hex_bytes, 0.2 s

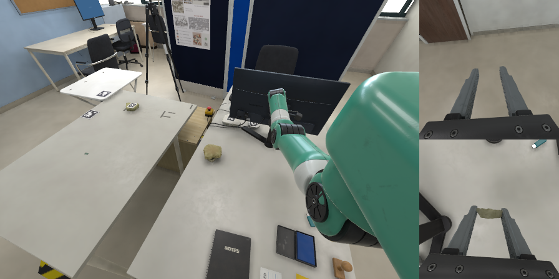R 349 591 562, 28 93 -22, -60 0 -80, 43. L -242 368 -819, -25 64 -72, -94 0 33, 37. Base. Head -86 45. Camera 787, 0 71 71, 100 0 0

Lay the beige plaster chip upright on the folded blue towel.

80080080080080080087480080080080080080088965FA7D703800800
